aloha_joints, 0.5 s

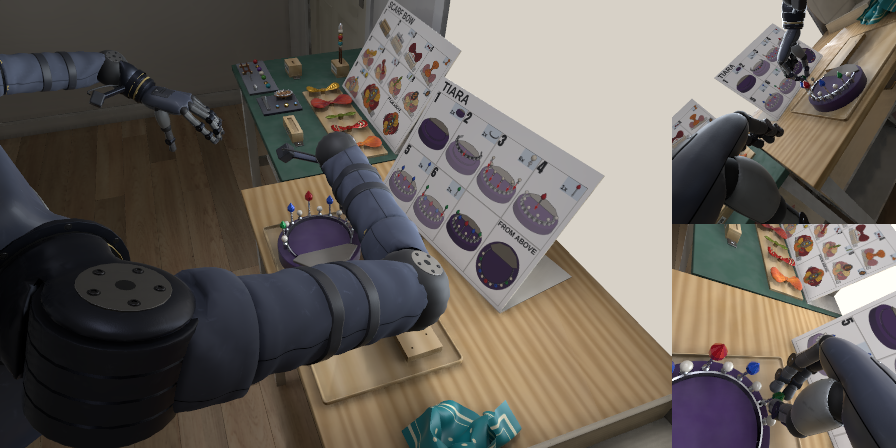R joints 64 17 -76 77 39 -60 41, 639 2 96, 3 -2 -100, 92 39 2, 5, tips 16 36 124, 24 56 125, 6 56 125, -10 43 56, -22 42 51. L joints 58 69 -72 75 142 -57 -86, 547 365 145, 15 -31 -94, -41 84 -35, 96, tips 15 12 123, 21 -106 124, 4 -106 125, -13 -107 122, -28 -104 102. Torso joints 772. Base. Camera 7 -477 738, 59 47 -66, 63 -78 1
[1.015, 1.205, -1.253, 1.304, 2.483, -0.994, -1.496, 1.00, 0.015, 0.012, 0.123, 0.021, -0.106, 0.124, 0.004, -0.106, 0.125, -0.013, -0.107, 0.122, -0.028, -0.104, 0.102, 1.111, 0.290, -1.326, 1.347, 0.681, -1.048, 0.716, 0.05, 0.016, 0.036, 0.124, 0.024, 0.056, 0.125, 0.006, 0.056, 0.125, -0.010, 0.043, 0.056, -0.022, 0.042, 0.051, 0.772, 0.000, 0.000, 0.000]

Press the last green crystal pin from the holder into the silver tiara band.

[1.015, 1.205, -1.253, 1.303, 2.483, -0.994, -1.496, 1.00, 0.015, 0.012, 0.123, 0.021, -0.106, 0.124, 0.004, -0.106, 0.125, -0.013, -0.107, 0.122, -0.028, -0.104, 0.102, 1.104, 0.287, -1.328, 1.337, 0.675, -1.038, 0.715, 0.00, 0.016, 0.043, 0.122, 0.023, 0.054, 0.124, 0.006, 0.052, 0.123, -0.010, 0.043, 0.056, -0.021, 0.042, 0.052, 0.772, 0.000, 0.000, 0.000]
